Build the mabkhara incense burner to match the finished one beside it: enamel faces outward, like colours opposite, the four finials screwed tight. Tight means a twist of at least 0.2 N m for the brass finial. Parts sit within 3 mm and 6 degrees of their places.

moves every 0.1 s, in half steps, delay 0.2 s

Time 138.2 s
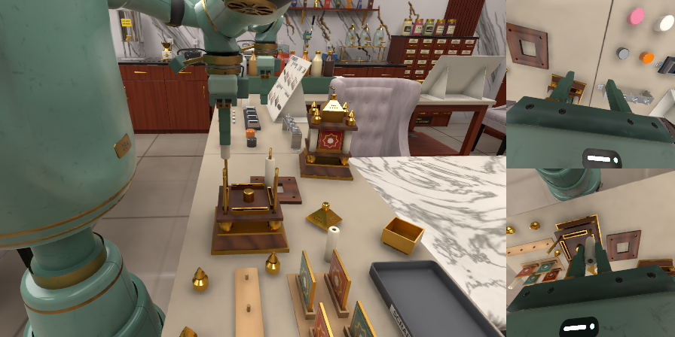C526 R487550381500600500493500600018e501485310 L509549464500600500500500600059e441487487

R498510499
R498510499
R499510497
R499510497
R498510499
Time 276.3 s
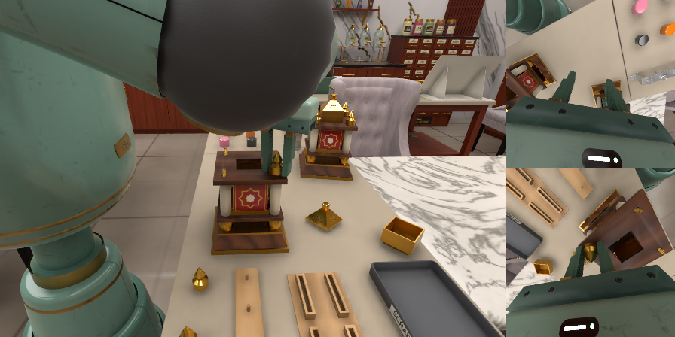C526 R511555359500600499411500545025e498501288 L497536442500600499552501585054e441483488

hold
hold
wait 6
R498498499500494500500
R498498499500472500500
R500500500500450500500
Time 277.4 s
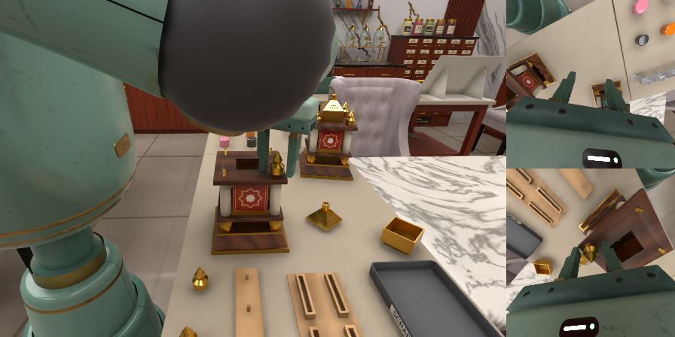C526 R511555359500600499410500543040e498500288 L497536442500600499552501585054e441483488

R500498500500442500500
R500498500500440500500
R500500500500440500500
R500500500500442500500
R499498502502440501500
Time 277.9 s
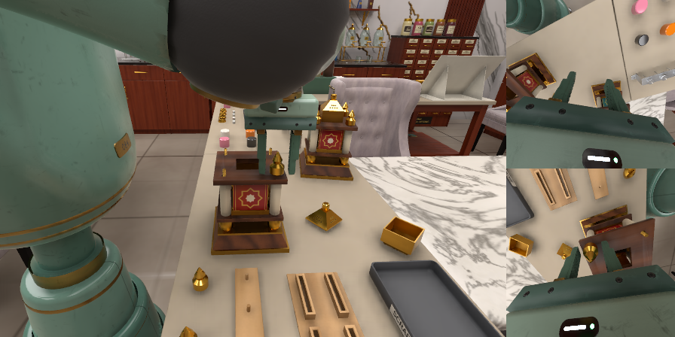C526 R511556359500600499400500491040e500496288 L497536442500600499552501585054e441483488

R499498502502440501500
R498500499500440500500
R498498499500440500500
R498498499500442500500
R500498500501440498500
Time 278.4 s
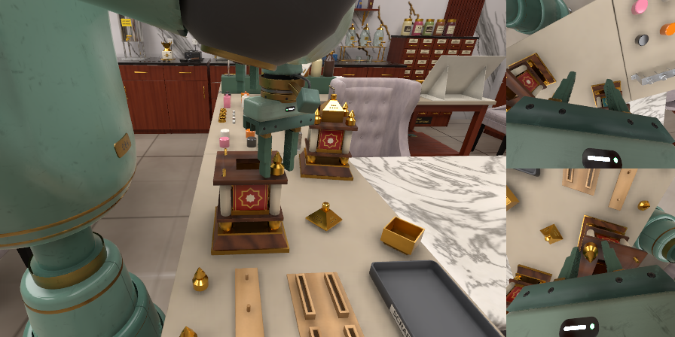C526 R511556359500600500422500437040e501491288 L497536442500600499552501585054e441483488

R500500500500440500500
R500500500500442500500
R500498500502442501500
R498498499502440501500
R500498500500440500500
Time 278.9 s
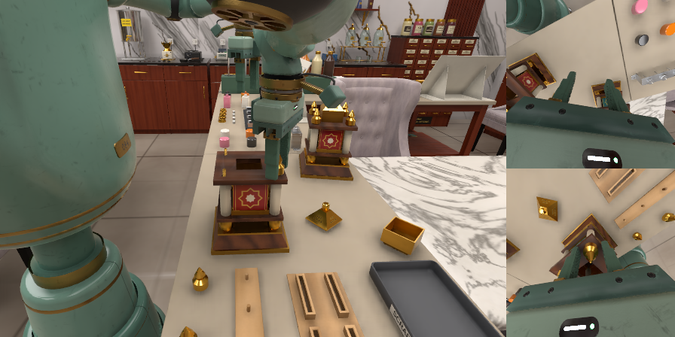C526 R512556359500600501469501405040e502487288 L497536442500600499552501585054e441483488

R500500500500440500500
R498500499500442500500
R498498499501442498500
R498498499500440500500
R501498498500440500500
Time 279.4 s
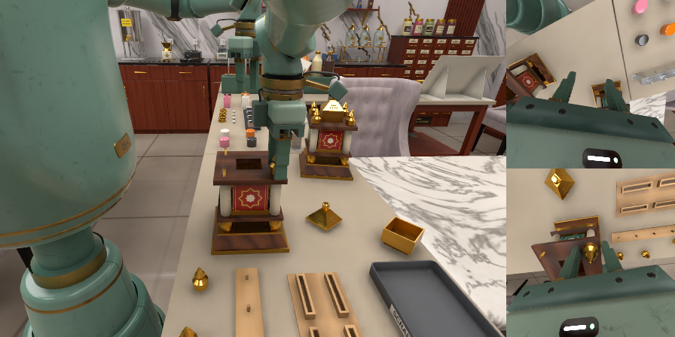C526 R512555359500600501526501403040e503483289 L497536442500600499552501585054e441483488

R500500500500440500500
R500500500500440500500
R500498500500440500500
R498498499502440501500
R498498499502448501500
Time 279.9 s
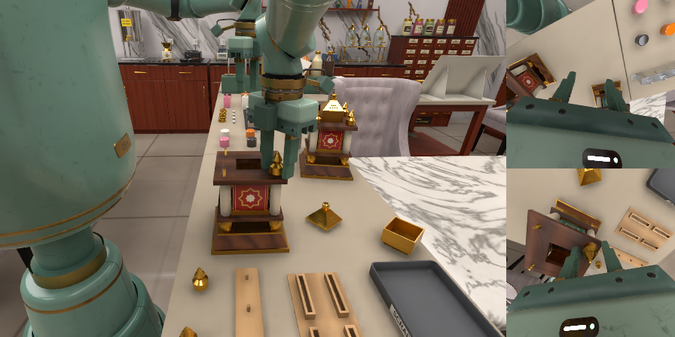C526 R512556359499600500575501434040e503479291 L497536442500600499552501585054e441483488

R500500500500470500500
R499500502500490500500
hold
hold
hold
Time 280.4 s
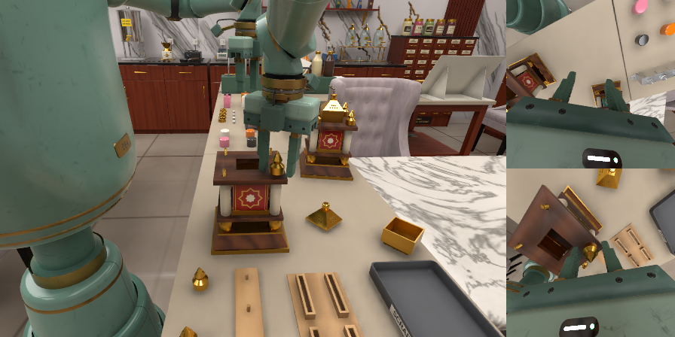C526 R512555359499600501589501455040e503477291 L497536442500600499552501585054e441483488

hold
R498500499
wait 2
R498498499500500500497
R500498500500500500497
R500500500
R498500499500500500497
hold
R500498500500500500497
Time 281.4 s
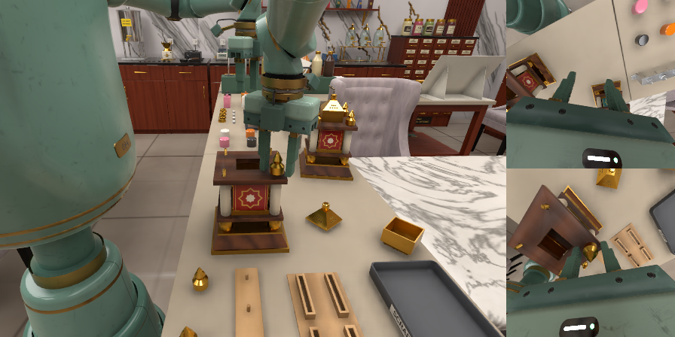C526 R512556359499600501589501455034e503477291 L497536442500600499552501585054e441483488

hold
R500500500500500500497
hold
R498500499500500500497
hold
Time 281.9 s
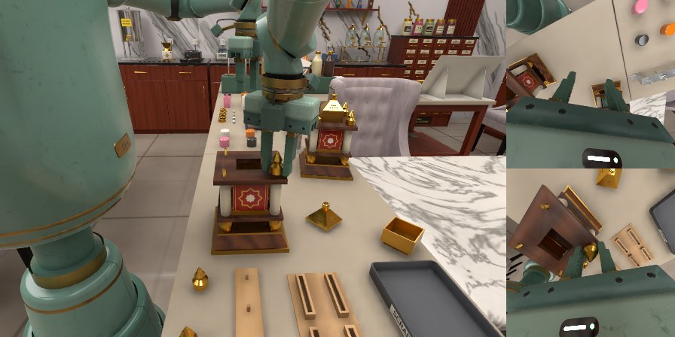C526 R512555359499600501589501455028e503477291 L497536442500600499552501585054e441483488

R498498499500500500497
hold
R498498499500500500497
R498498499500500500497
R498498499500500500497
R498498499500500500497
R498498499500500500497
R498498499500500500497
R498498499500500500497
R498498499500500500497
R498498499500500500497
hold
hold
R500498500500500500497
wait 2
R498498499500500500497
R498498499500500500497
R498498499500500500497
R500498500500500500497
hold
R500498500500500500497
R500498500500500500497
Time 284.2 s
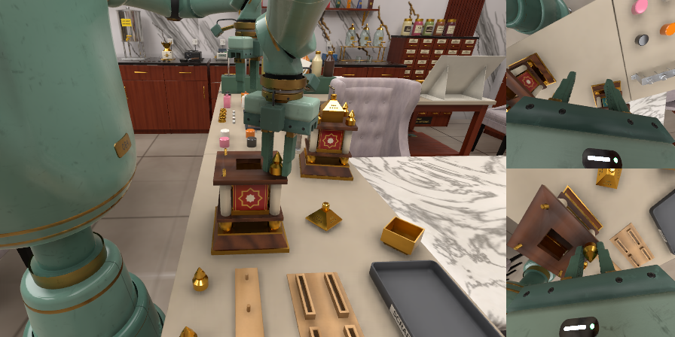C526 R512556359499600500589501455025e503477291 L497536442500600499552501585054e441483488

R498498499500500500497
R498498499500500500497
R500498500500508500500
R500498500500536500497
R500498500500564500500
R500498500500576500500
R500498500500578500500
R500498500500576500500
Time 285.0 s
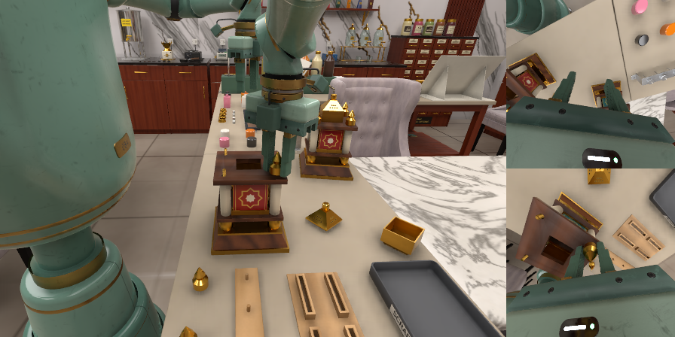C526 R512556359499600501569501428025e503480290 L497536442500600499552501585054e441483488

R500498500500578500497
R500498500500578500500
R500498500500578500497
R500498500500576500500
R498500499500576500497
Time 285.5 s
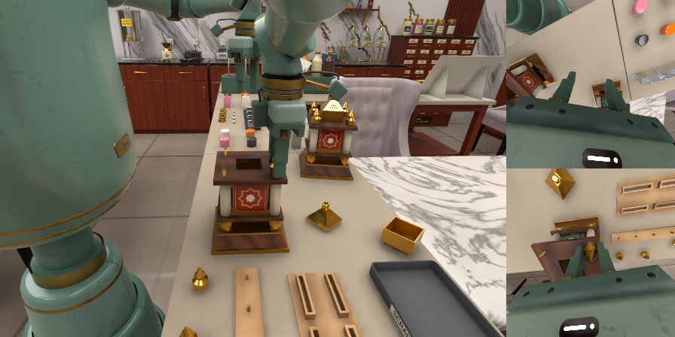C526 R512556359500600501502501400025e502484289 L497536442500600499552501585054e441483488

R498500499500578500497
R498500499500578500500
R498500499500576500500
R500500500500576500497
R500500500500576500500
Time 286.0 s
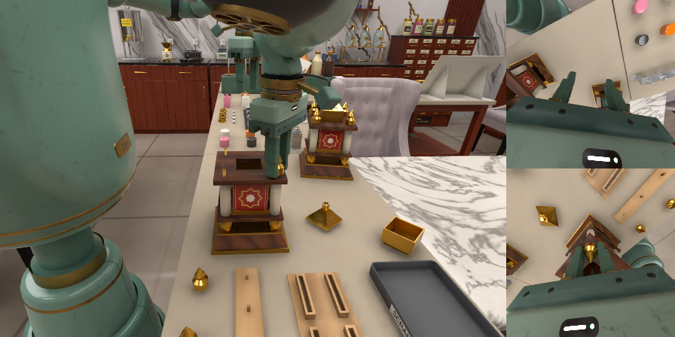C526 R512556359500600500433501426025e501490288 L497536442500600499552501586054e441483488

R498500499500578500497
R498498499500578500500
R498498499500578500500
R498498499500578500500
R498498499500576500500
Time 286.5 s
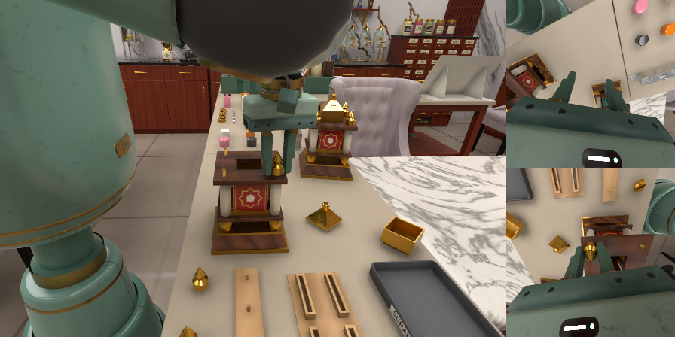C526 R511556359501600500400501491025e500495288 L497536442500600499552501585054e441483488

R498498499500570500500
R498498499500540500500
R498498499500512500500
R498498499500502500497
R498498499500500500497
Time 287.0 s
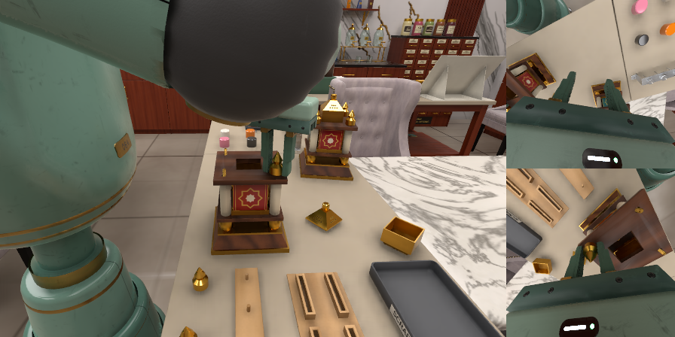C526 R511556359500600499411501545025e499499288 L497536442500600499552501585054e441483488

R498498499500500500497
R498498499500500500497
R498498499500498500497
hold
R498498499500500500497
R498498499500500500515
hold
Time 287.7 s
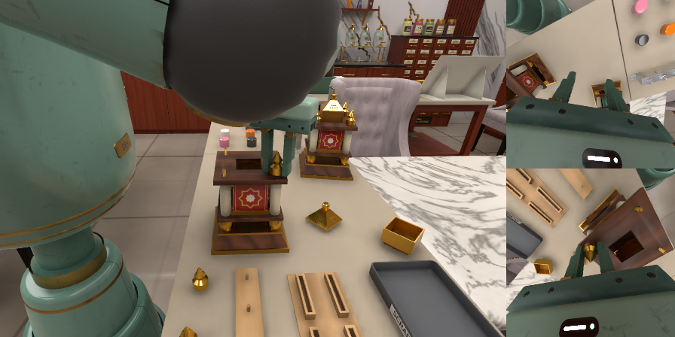C526 R511556359500600499411501545025e499499288 L497536442500600499552501585054e441483488

hold
R500500500
hold
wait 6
R498500499500494500500
R498500499500472500500
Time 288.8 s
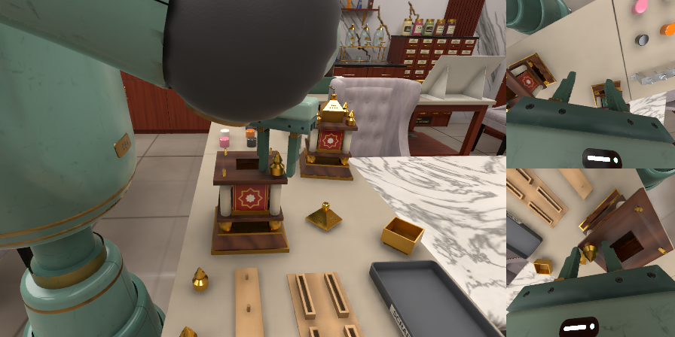C526 R511556359500600499411501545040e499499288 L497536442500600499552501585054e441483488

R500498500500450500500
R500498500500440500500
R500498500500440500500
R500498500500440500500
R500500500500440500500
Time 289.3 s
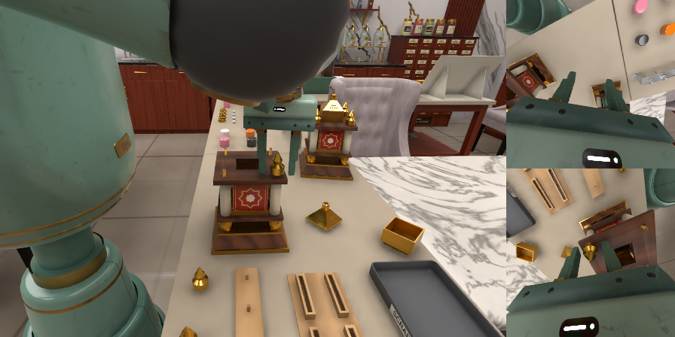C526 R511556359501600499400501502040e500496288 L497536442500600499552501585054e441483488

R500500500502440501500
R498500499502440501500
R498498499500440500500
R498498499500442500500
R500498500500442500500
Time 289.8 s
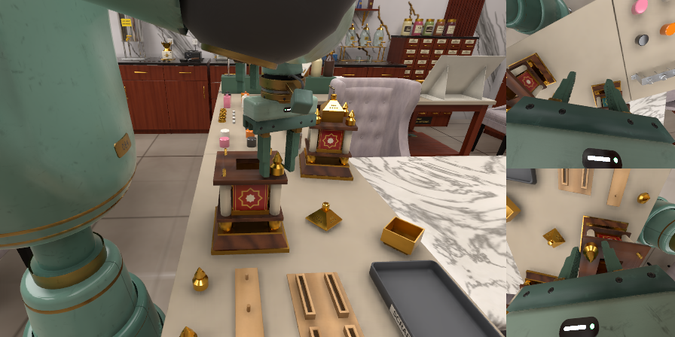C526 R511556359500600500416500446040e501491288 L497536442500600499552501585054e441483488

R500500500500442500500
R500498500500440500500
R500498500500440500500
R499498502502440501500
R498500499502440501500
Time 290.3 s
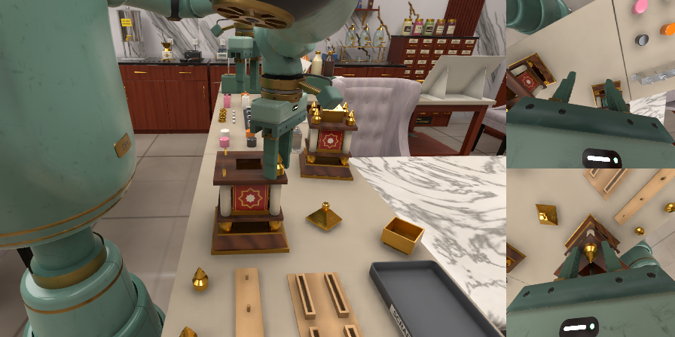C526 R512556359500600500458500409040e502486289 L497536442500600499552501585054e441483488

R498500499501440498500
R498498499501440498500
R500498500500440500500
R498500499500440500500
R500500500500442500500
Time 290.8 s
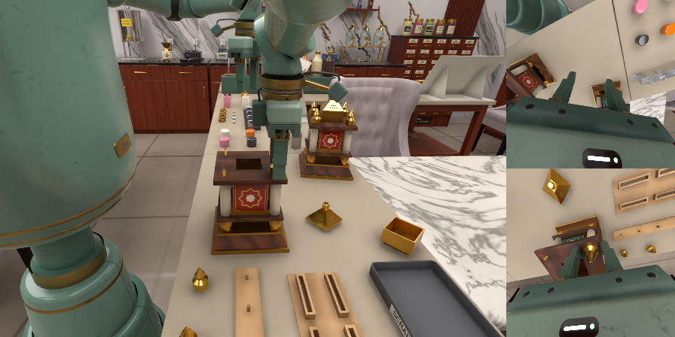C526 R512556359500600501516501401040e503482289 L497536442500600499552501585054e441483488

R500498500500442500500
R498498499500440500500
R500498500500440500500
R500500500500442500500
R500500500502442501500
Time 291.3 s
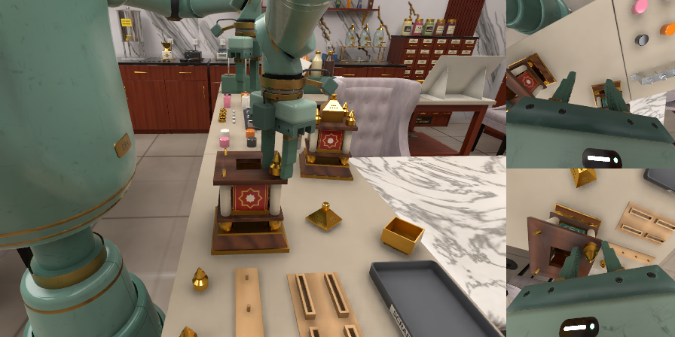C526 R512556359499600500567501426040e503479291 L497536442500600499552501585054e441483488

R498498499502446501500
R498498499500468500500
hold
hold
hold
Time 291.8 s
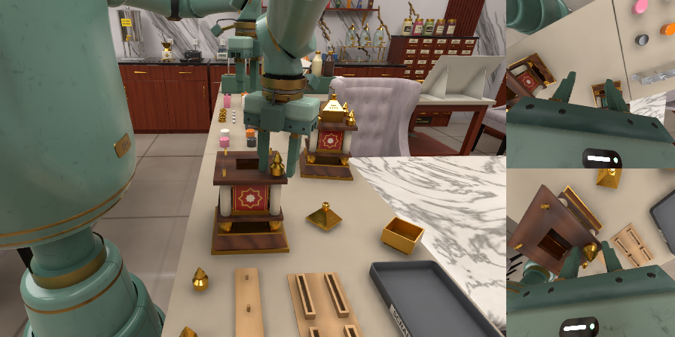C526 R512556359499600501590501456040e503476291 L497536442500600499552501585054e441483488

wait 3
R500500500500500500497
hold
R498500499500500500497
hold
R498498499500500500497
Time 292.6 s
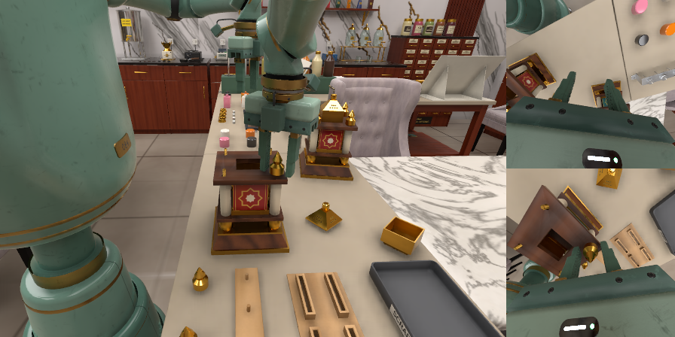C526 R512556359499600501589501455034e503477291 L497536442500600499552501585054e441483488

hold
R500500500500500500497
hold
R499500502500500500497
hold
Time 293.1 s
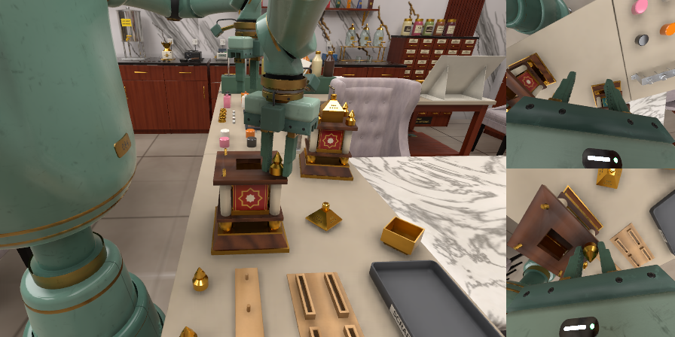C526 R512556359499600501589501455028e503477291 L497536442500600499552501585054e441483488

R498498499500500500497
hold
R498498499500500500497
R498498499500500500497
R498498499500500500497
R498498499500500500497
R500498500500500500497
R500498500500500500497
R500498500500500500497
R498498499500500500497
R498498499500500500497
hold
R498498499500500500497
R498498499500500500497
R498498499500500500497
R500498500500500500497
R500498500500500500497
R498498499500500500497
R498498499500500500497
R498498499500500500497
R498498499500500500497
R498498499500500500497
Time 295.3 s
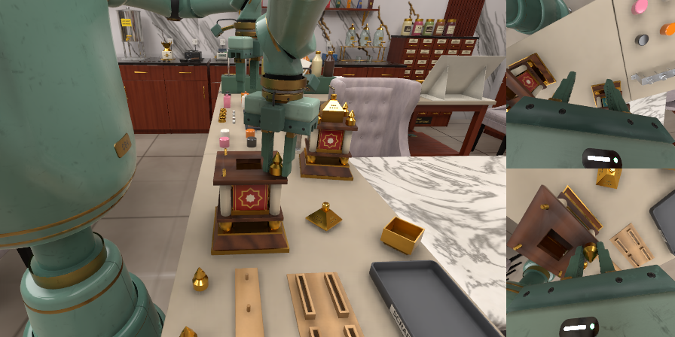C526 R512556359499600500589501455025e503476291 L497536442500600499552501585054e441483488

R500498500500506500497
R500498500500528500497
R500498500500552500500
R500498500500562500500
R498498499500562500500
R498498499500562500500
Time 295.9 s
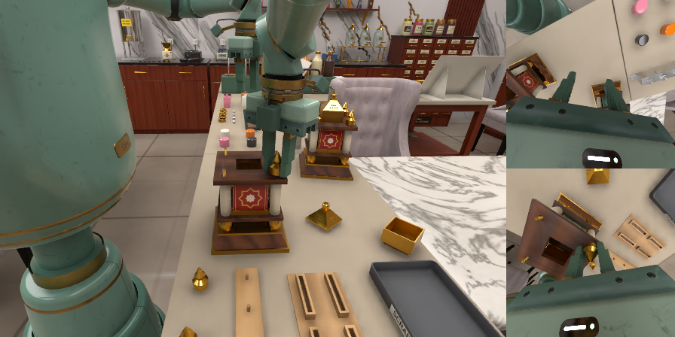C526 R512556359499600500570501428025e503478291 L497536442500600499552501585054e441483488

R498498499500562500500
R500498500500562500500
R500498500500562500500
R500498500500554500500
R500498500500532500500
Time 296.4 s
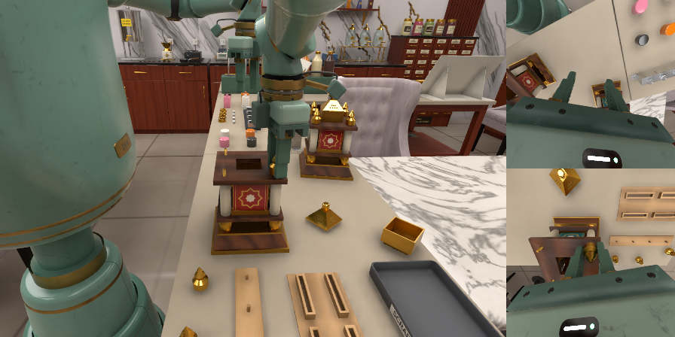C526 R512556359500600501517501401025e503482289 L497536442500600499552501585054e441483488

hold
hold
R498498499500500500515
hold
hold
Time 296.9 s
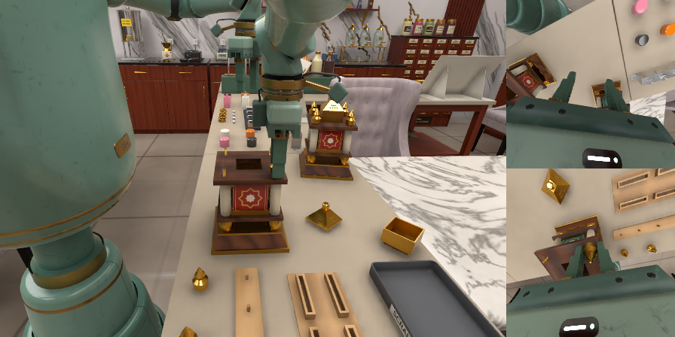C526 R512556359500600501503501400030e502483289 L497536442500600499552501585054e441483488

hold
hold
R500500500
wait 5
R500500500500500500497
R500500500500500500497
hold
R498498499500500500497
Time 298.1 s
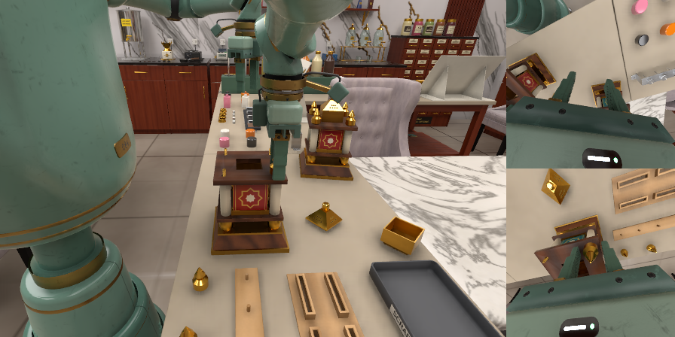C526 R512556359500600501503501400037e503483289 L497536442500600499552501585054e441483488

hold
R500498500500500500497
hold
R497500501500500500497
R498500499
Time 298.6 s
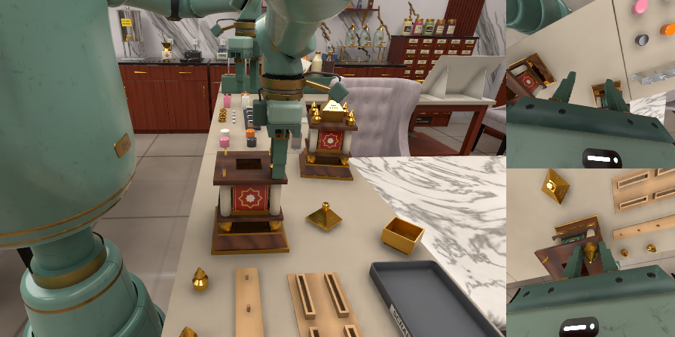C526 R512556359499600501503501400031e503483289 L497536442500600499552501585054e441483488

R500500500501500498497
hold
R500498500500500500497
hold
R500498500500500500497
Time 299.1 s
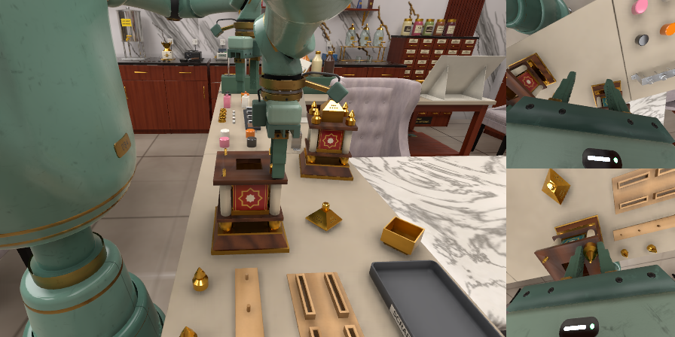C526 R512556359500600501503501400025e502483289 L497536442500600499552501585054e441483488

R500498500500500500497
R500498500500500500497
R500498500500500500497
R500498500500500500497
R500498500500500500497
R500498500500500500497
R500498500500500500497
R500498500500500500497
R500498500500500500497
R500498500500500500497
R500498500500500500497
hold
R500498500500500500497
R500498500500500500497
R500498500500500500497
R500498500500500500497
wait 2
R500498500500502500500
R500498500500514500500
R500498500500526500500
R498498499500530500500
R498498499500530500500
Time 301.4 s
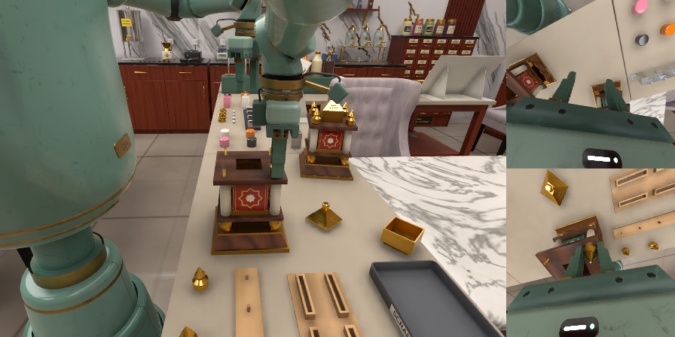C526 R512556359500600501492501400025e502484289 L497536442500600499552501585054e441483488

R498498499500530500500
R498498499500530500500
R500498500500530500500
R500498500500530500500
R500498500500530500500
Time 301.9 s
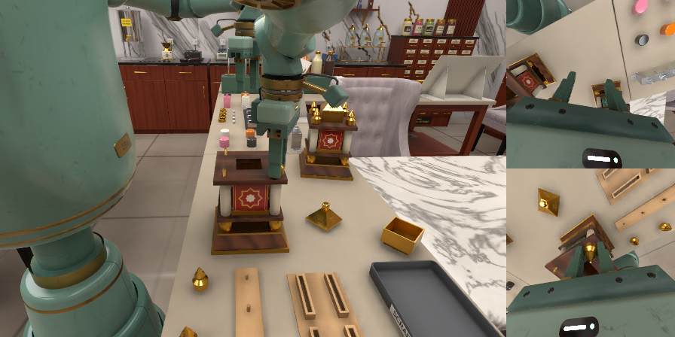C526 R512556359500600501464501407025e502486288 L497536442500600499552501585054e441483488

R498498499500530500500
R498498499500530500500
R498498499500530500500
R498498499500530500500
R500498500500530500500
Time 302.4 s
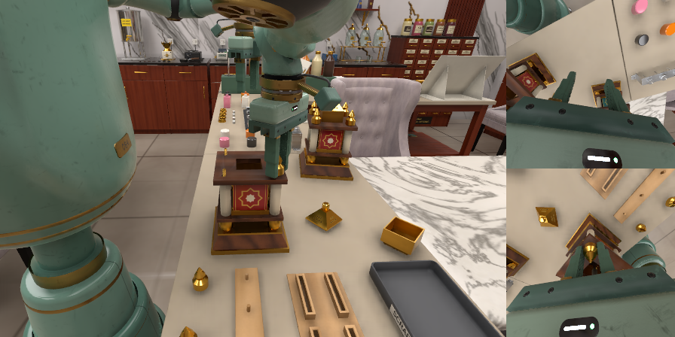C526 R512556359500600501439501421025e502488288 L497536442500600499552501585054e441483488

R500498500500530500500
R500498500500530500500
R498498499502530501500
R498498499502526501500
R498498499500514500500
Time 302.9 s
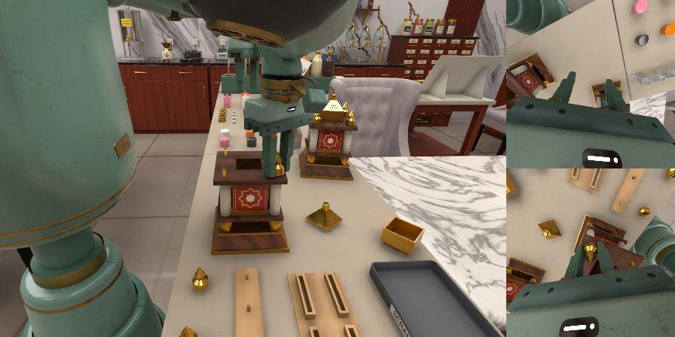C526 R512556359500600501418501442025e501490288 L497536442500600499552501585054e441483488

hold
hold
R498498499500508500500
R498498499499536502500
R498498499499562502500
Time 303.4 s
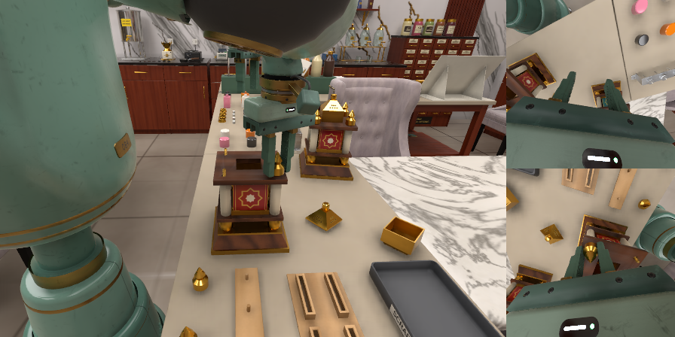C526 R512556359500600501414501450025e501491287 L497536442500600499552501585054e441483488

R497500501500572500500
R497500501500576500500
R498498499499574502500
R500498500501566503500
R500498500502540501500
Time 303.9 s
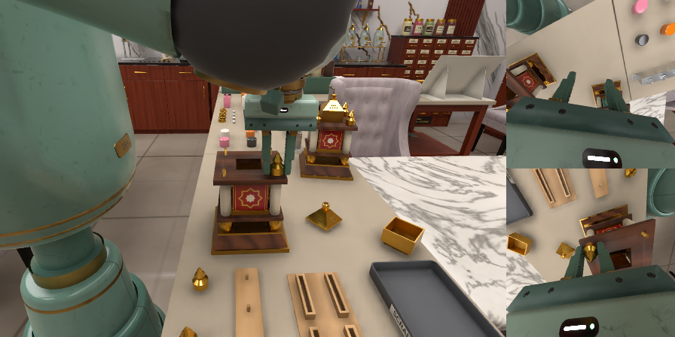C526 R511556359500600501401500514025e500496287 L497536442500600499552501585054e441483488

R500498500500512500500
R500498500500502500500
hold
R500500500500500500515
R500500500500500500514
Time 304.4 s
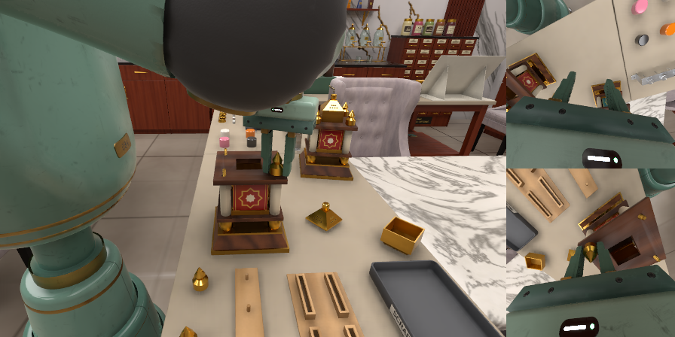C526 R511556359500600501405500532025e499498287 L497536442500600499552501585054e441483488

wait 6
R498498499
hold
hold
hold
R500500500500484500500
R500500500500458500500
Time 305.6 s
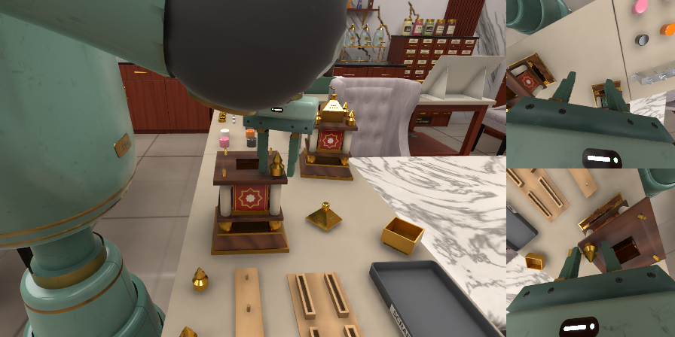C526 R511556359500600501405500532039e499498287 L497536442500600499552501585054e441483488

R500498500500444500500
R497498501501440498500
R498500499501440498500
R500500500500440500500
R500498500500440500500
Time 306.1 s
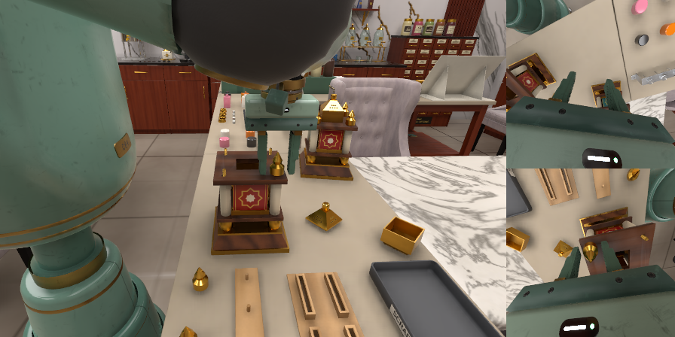C526 R511556359500600501402500482039e500494287 L497536442500600499552501585054e441483488

R500498500500442500500
R498500499500442500500
R500498500501440498500
R498498499501440498500
R498498499500440500500
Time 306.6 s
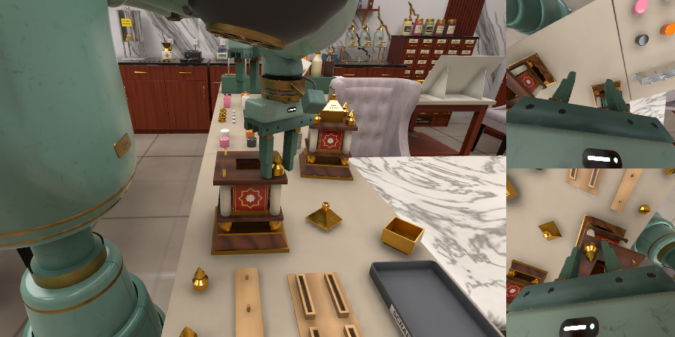C526 R512556359500600501428501431039e502489288 L497536442500600499552501585054e441483488

R498500499500440500500
R500500500501442498500
R499498502500442500500
R499498502500440500500
R500500500501440498500
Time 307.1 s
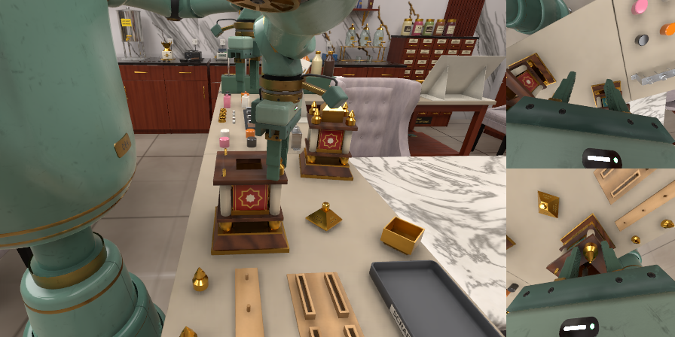C526 R512556359500600501477501403039e502485289 L497536442500600499552501585054e441483488

R498500499500440500500
R500498500500440500500
R500498500501440498500
R499500497501440498500
R498498499500440500500
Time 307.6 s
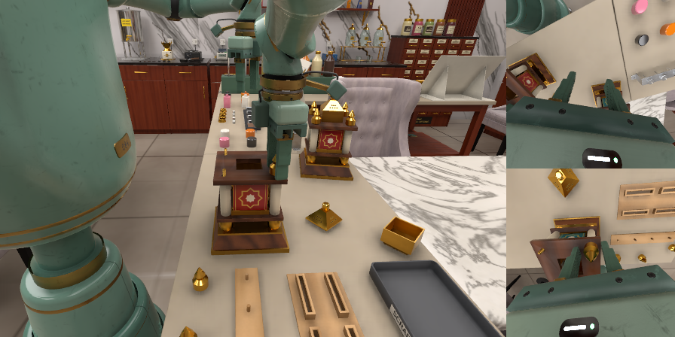C526 R512556359500600501534501406039e503481290 L497536442500600499552501585054e441483488

R500498500500440500500
R500500500500440500500
R500498500500440500500
R498498499500440500500
R498500499501440498500
